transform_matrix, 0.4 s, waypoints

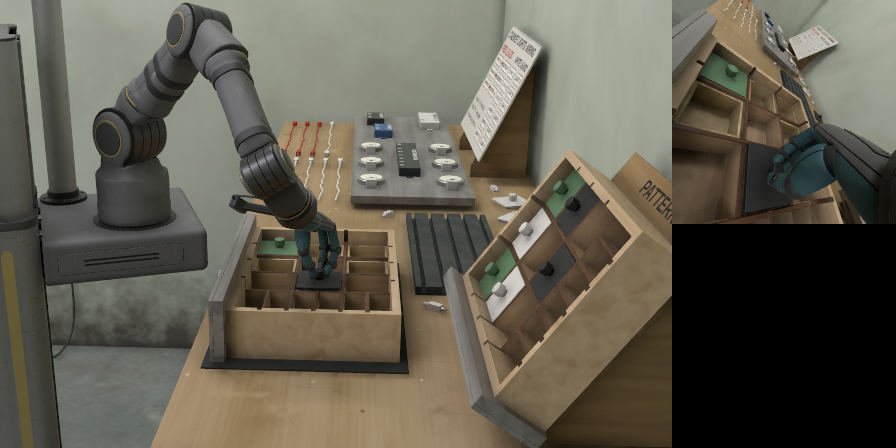R 304 -354 77, 7 -2 -100, 85 53 5, 9, tips 13 27 104, 18 50 105, 4 49 106. Base. Camera -85 -1601 593, 30 90 -32, 95 -31 1
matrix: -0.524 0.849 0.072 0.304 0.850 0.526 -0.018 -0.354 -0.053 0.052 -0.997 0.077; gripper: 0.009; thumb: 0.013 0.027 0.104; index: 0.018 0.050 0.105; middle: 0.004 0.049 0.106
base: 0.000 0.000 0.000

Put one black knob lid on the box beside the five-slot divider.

matrix: -0.524 0.849 0.073 0.303 0.850 0.526 -0.018 -0.354 -0.054 0.052 -0.997 0.074; gripper: 0.000; thumb: 0.014 0.044 0.098; index: 0.017 0.040 0.101; middle: 0.004 0.041 0.102
